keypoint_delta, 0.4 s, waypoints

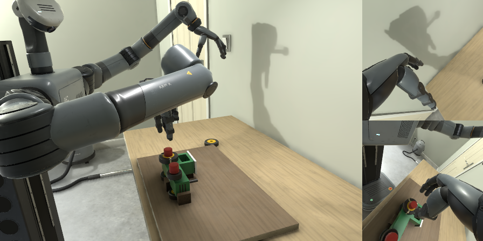R -57 258 686, -1 100 -1, -34 1 94, 49, tips 17 14 124, 26 79 124, 6 79 124, -13 40 67. L 122 98 1162, 0 100 1, -100 1 -7, 96, tips 17 13 122, 29 -106 123, 6 -107 125, -18 -107 121. Camera 428, -2 32 95, 100 5 0

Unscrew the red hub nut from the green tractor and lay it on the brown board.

R500523502455500496550499505t500500500i500500500m500500500r500500499 L499500500t500500500
